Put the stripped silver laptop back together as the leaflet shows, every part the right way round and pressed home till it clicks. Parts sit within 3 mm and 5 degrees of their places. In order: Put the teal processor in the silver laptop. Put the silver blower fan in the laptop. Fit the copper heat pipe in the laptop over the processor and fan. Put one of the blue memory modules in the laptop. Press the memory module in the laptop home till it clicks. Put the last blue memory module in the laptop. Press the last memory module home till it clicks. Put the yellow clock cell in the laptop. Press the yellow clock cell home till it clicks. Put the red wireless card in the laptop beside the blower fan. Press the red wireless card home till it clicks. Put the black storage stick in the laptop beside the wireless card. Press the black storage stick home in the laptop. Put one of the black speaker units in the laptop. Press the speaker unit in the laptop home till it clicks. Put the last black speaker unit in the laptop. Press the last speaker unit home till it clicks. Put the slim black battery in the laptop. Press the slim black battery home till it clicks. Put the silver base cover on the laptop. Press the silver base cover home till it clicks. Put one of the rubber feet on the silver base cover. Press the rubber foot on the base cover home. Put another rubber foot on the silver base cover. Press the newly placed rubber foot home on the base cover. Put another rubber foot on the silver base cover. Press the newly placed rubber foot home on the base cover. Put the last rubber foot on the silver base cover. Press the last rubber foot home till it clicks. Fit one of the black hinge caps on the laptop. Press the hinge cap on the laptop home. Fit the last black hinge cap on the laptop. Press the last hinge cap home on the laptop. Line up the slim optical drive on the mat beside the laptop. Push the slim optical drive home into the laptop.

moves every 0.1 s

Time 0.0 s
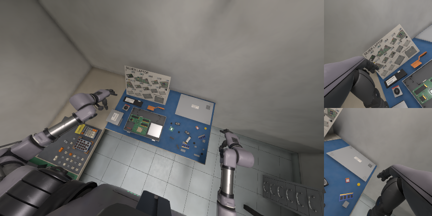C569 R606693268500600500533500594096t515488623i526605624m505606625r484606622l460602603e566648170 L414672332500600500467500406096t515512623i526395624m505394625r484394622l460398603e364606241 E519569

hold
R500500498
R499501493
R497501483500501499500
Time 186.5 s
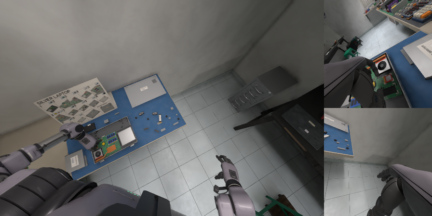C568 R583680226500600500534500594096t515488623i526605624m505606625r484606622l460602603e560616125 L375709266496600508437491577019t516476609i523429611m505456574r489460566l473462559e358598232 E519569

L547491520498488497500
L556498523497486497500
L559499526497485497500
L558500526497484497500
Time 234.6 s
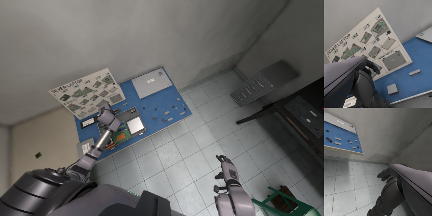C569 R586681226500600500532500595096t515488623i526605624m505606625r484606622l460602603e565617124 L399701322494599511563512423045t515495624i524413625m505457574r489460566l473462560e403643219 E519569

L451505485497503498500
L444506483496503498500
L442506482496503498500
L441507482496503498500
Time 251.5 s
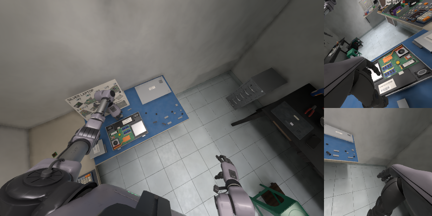C568 R587682228500600500531500595096t515488623i526605624m505606625r484606622l460602603e566618127 L407718320494599510440489579037t515489624i524418625m505457574r489460566l473462560e412636266 E519569

hold
hold
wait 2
Rm500487500r500495501
Rm500461491r502472499l503485506
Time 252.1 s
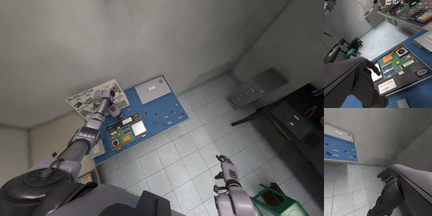C568 R587682228500600500531500595096t515488623i526605624m505606625r484606622l460602603e566618127 L407718321494599510440489579037t515489624i524418625m505457574r489460566l473462560e411636266 E519569

Rm500444468r505441477l510454501
Ri500499500m500456454r504443451l512439476
Rm500479462r502470453l508457452
Rm500495481r500494470l503484461
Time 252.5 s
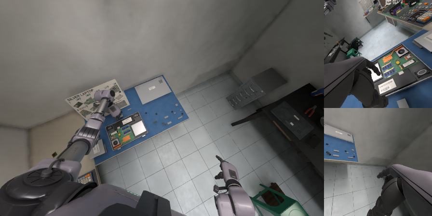C568 R587682228500600500531500595071t515488623i526604625m505544581r489540578l473538580e566618127 L407718321494599510440489579037t515489624i524418625m505457574r489460566l473462560e411636266 E519569

Rr500500490
Rm500500498r500500495l500500495
R499502500l500501496 L502501498499497499500t500503500i500497500
R497508502501500502500 L507503493499491497500t500507500i500494500
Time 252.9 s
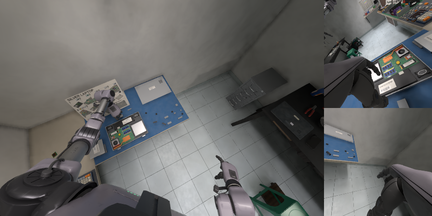C568 R587682228500600500531500595071t515488623i526604624m505543575r489540567l473537562e566618127 L407718321494599509440489579037t515489624i524418625m505457574r489460566l473462560e411636266 E519569

R494515503501501503500 L513506487499485495500t500510500i501491500
R492520503501501504500 L519510481498478493500t500511500i501490500
R490523504502501505500 L524512477497472492500t500511500i501489500
R489526505502501505500 L527513475497470491500t500510499i501489500
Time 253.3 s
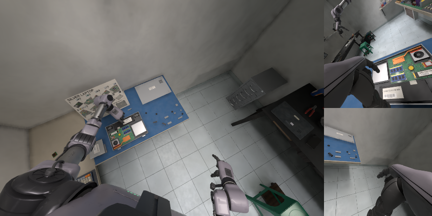C568 R584690230495600502532500595071t515488623i526604624m505544574r489540566l473538559e558624129 L415721314500600506419497558057t515503625i525405626m505457574r489460566l473462560e406638256 E519569

R487530506502501506500 L529514473496468491500t501509498i501491499
R486532506502501507500 L527513474495468491500
R487532506502501507500 L528513474494468491500
R487533506503501506500 L528514473493468491500t500501500
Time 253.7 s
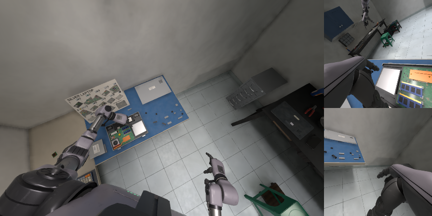C568 R578703232485599505534501594071t515488623i526604624m505544574r489540566l473538559e549630135 L427727303510599501402510517069t515512623i526398626m505457574r489460566l473462560e400640241 E519569

R485534507503501507500 L529515473492467492500
R485535506502502507500 L529514473491468492500
R486533507502502507500 L529514473491469493500
R486534506502501507500 L528514473490468494500
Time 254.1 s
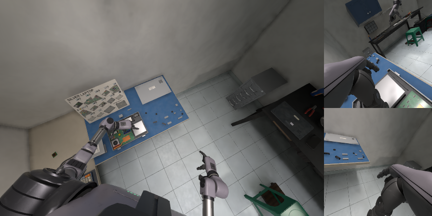C568 R572715235477597508535501593071t515488623i526604624m505544574r489540566l473538559e543636143 L438732293520598496405519475069t515512623i526399626m505457574r489460566l473462560e400641226 E519569

R487533506502501507500 L528514473490469494500
R487534506502501507500 L529514474489469494500
R486534507502501507500 L529514473487469495500
R487531506502501506500 L528514474487470496500
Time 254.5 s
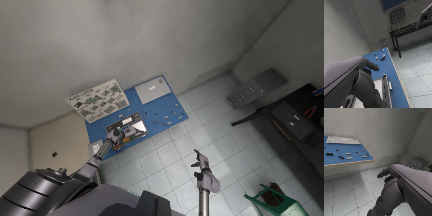C568 R565731238466593512537502593071t515488623i526604624m505544574r489540566l473538559e542641150 L451738280532594491431517429069t515512623i526399626m505457574r489460566l473462560e408643210 E519569

R488528505502501506500 L528513474487471496500
R490525504501501505500 L527513475486473497500
R492522504501501504500 L525512477487475497500
R493517504501501504500 L519509483490481498500
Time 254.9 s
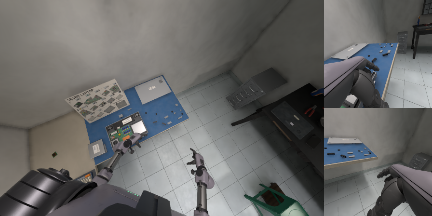C568 R560742240460590514538502593071t515488623i526604624m505544574r489540566l473538559e543644157 L463743270541590488464503407069t515512623i526399626m505457574r489460566l473462560e423644198 E519569

R494513502 L513506488493487499500
R496507501 L506504494496493500500
R499502500500500501500
hold
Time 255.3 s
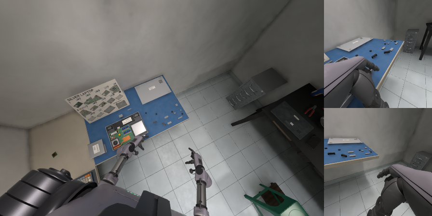C568 R559745241457589515538503592071t515488623i526604624m505544574r489540566l473538559e544645160 L466745267543589487476497403069t515512623i526399626m505457574r489460566l473462560e428644195 E519569

hold
hold
L500499500 B501499501
B507499505
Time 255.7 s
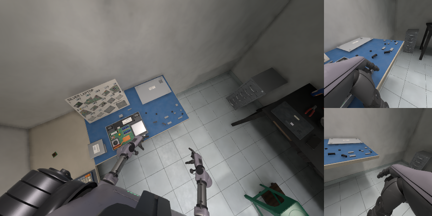C568 R559745241457589515538503592071t515488623i526604624m505544574r489540566l473538559e544645160 L466745267543589487476497403069t515512623i526399626m505457574r489460566l473462560e428644195 E519569

L501500500 B518498513
B531496523
B542495531
R501500502 B552494538
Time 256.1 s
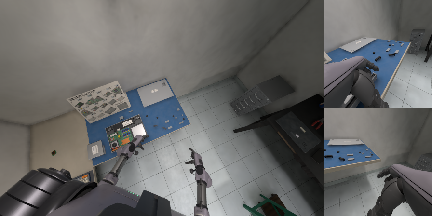C569 R553747243457589515538503593071t515488623i526604624m505544574r489540566l473538559e538647159 L460747268544589487477497403069t515512623i526399626m505457574r489460566l473462560e422646194 E519569

B560494544
B566493548
B568493549
B566494549
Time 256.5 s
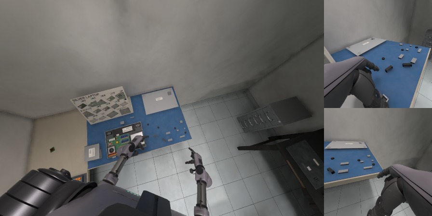C568 R559746244457589514537503593071t515488623i526604624m505544574r489540566l473538559e543646159 L466746270544589488477498403069t515512623i526399626m505457574r489460566l473462560e427645194 E519569

B563494547
B560494545
B552494538
B543495532
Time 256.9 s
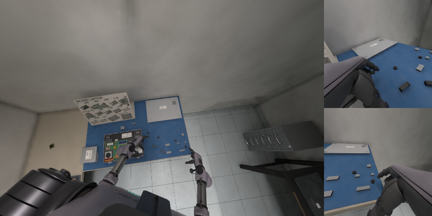C569 R556749241457589514537503593071t515488623i526604624m505544574r489540566l473538559e541649157 L463749266544589487477497403069t515512623i526399626m505457574r489460566l473462560e425648192 E519569

B532497524
B520498515
hold
hold
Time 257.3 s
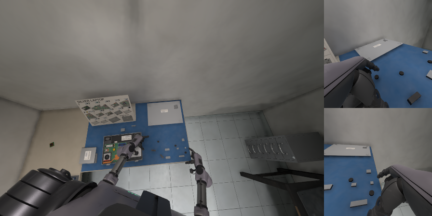C568 R561748243457589515539503592071t515488623i526604624m505544574r489540566l473538559e546648162 L468748269543589487475497403069t515512623i526399626m505457574r489460566l473462560e430647197 E519569

B500500500
B502500502
B504499503
B505499503
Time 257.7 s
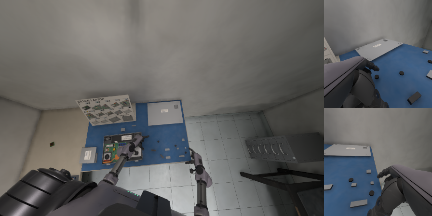C568 R561748243457589515539503592071t515488623i526604624m505544574r489540566l473538559e546648162 L468748269543589487476497403069t515512623i526399626m505457574r489460566l473462560e430647197 E519569

B506499504
B507499504
B507499505
B507499506
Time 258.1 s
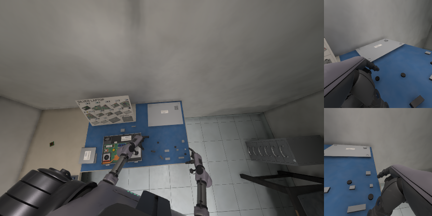C569 R557747238457589515538503593071t515488623i526604624m505544574r489540566l473538559e543647157 L464747264543589487477497403069t515512623i526399626m505457574r489460566l473462560e427646191 E519569

B508499507
B509499506
B510499507
B510499507
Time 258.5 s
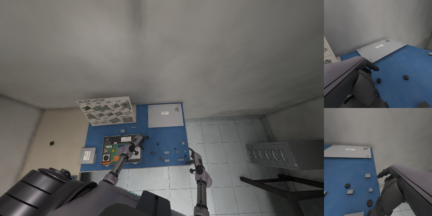C569 R557749235457589515538503592071t515488623i526604624m505544574r489540566l473538559e543648153 L465748261543589487476497403069t515512623i526399626m505457574r489460566l473462560e427647188 E519569

B510498508
B511498508
B511498508
B511499508
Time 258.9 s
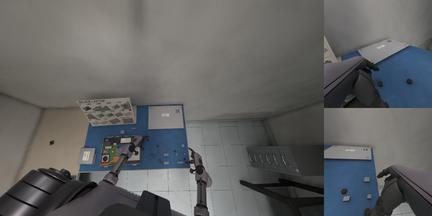C569 R550749243457589515538503593071t515488623i526604624m505544574r489540566l473538559e535648162 L457748269543589487477497403069t515512623i526399626m505457574r489460566l473462560e420647196 E519569

B511499508
B512499509
B512498508
B511498508
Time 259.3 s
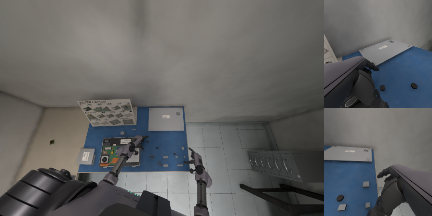C568 R558746241457589515538503593071t515488623i526604624m505544574r489540566l473538559e544646160 L465745267543589487477497403069t515512623i526399626m505457574r489460566l473462560e428644194 E519569

B510498508
B510499508
B510499507
B510499507
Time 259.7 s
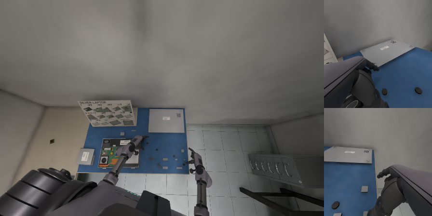C569 R552748238457589515539503592071t515488623i526604624m505544574r489540566l473538559e537648157 L460747265543589487476497403069t515512623i526399626m505457574r489460566l473462560e421646193 E519569

B509499507
B508499506
B507499505
B507499505
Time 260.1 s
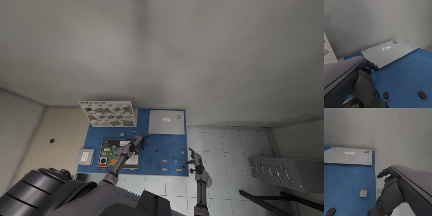C568 R558746241457589515539503592071t515488623i526604624m505544574r489540566l473538559e543646160 L466746268543589486475497403069t515512623i526399626m505457574r489460566l473462560e428645196 E519569

B506499505
B505499504
B504499503
B503500502
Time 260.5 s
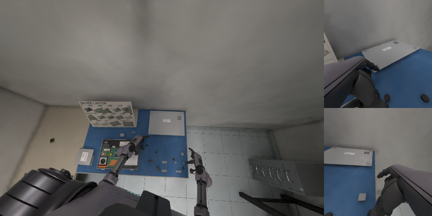C569 R554747240457589515539503592071t515488623i526604624m505544574r489540566l473538559e539646159 L462746267543589486475497403069t515512623i526399626m505457574r489460566l473462560e424645195 E519569

hold
B501500501
hold
hold
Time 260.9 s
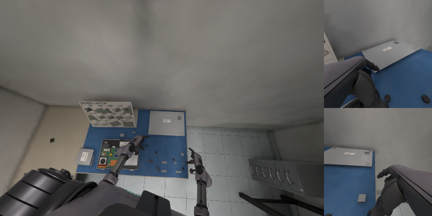C569 R555747240457589515539503592071t515488623i526604624m505544574r489540566l473538559e539646159 L462746267543589486475497403069t515512623i526399626m505457574r489460566l473462560e424645195 E519569

hold
hold
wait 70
E500493
E501474
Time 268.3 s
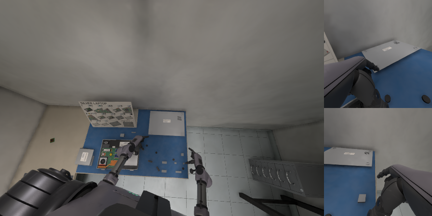C569 R554747240457589515539503592071t515488623i526604624m505544574r489540566l473538559e539646159 L462746267543589486475497403069t515512623i526399626m505457574r489460566l473462560e424645195 E519569

E502445
E503414
E504384
E505361
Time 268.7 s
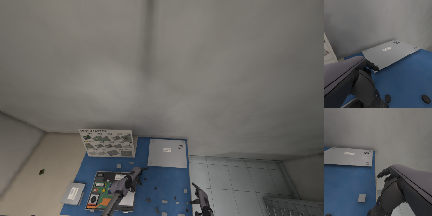C555 R556751234457589515540503592071t515488623i526604624m505544574r489540566l473538559e540651154 L463751262543589486475497403069t515512623i526399626m505457574r489460566l473462560e425650190 E519552

E506343
E506333
E506334
E505342
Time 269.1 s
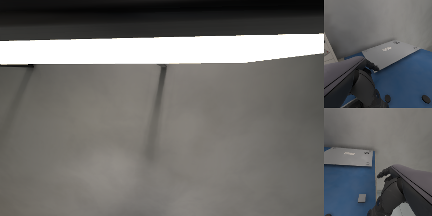C518 R558764224458589517542503591071t515488623i526604624m505544574r489540566l473538559e540664144 L467764254543589485472497404069t515512623i526399626m505457574r489460566l473462560e426663183 E521519

E505359
E504384
E503415
E502449
